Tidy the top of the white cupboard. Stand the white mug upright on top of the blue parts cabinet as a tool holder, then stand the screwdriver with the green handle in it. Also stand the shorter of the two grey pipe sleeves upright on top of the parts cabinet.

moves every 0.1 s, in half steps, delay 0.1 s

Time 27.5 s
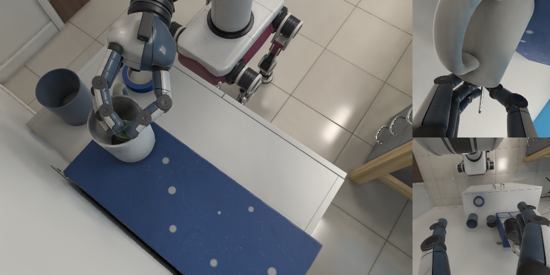C571 R479548390500600500580500439126t500425645i523574647m500574647r477574647e459529457 L472590288480515403594531486002t500514644i523485646m500494646r477494646e560562346

Lt500503500i500497500m500496500r500496500
Lt500508500i500493500m500487500r500488500
Lt500517500i500485500m500479500r500479500
Lt500517500i500484500m500478500r500478500
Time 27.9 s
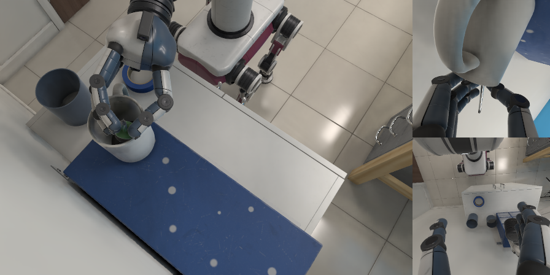C571 R479548390500600500580500439126t500425645i523574647m500574647r477574647e459529457 L472590288480515403594531486011t500518645i523481647m500489646r477489646e560562346

Li500491500
hold
Lt500503500
L502494508503500501500t500499500i500502500m500501500r500501500
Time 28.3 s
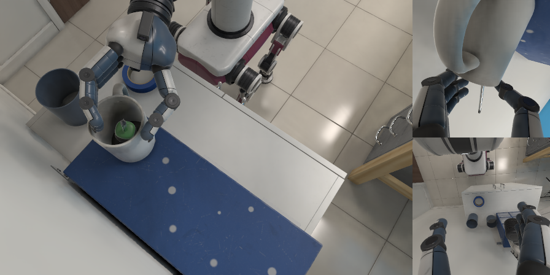C571 R479548390500600500580500439126t500425645i523574647m500574647r477574647e459529457 L472590288480515403594531486048t500533645i523467647m500468646r477468646e560562346

L504482525505500502500
L506474549509500504500e510484510
L506472574516500505500e514480513
L504490591523502506500e508480514
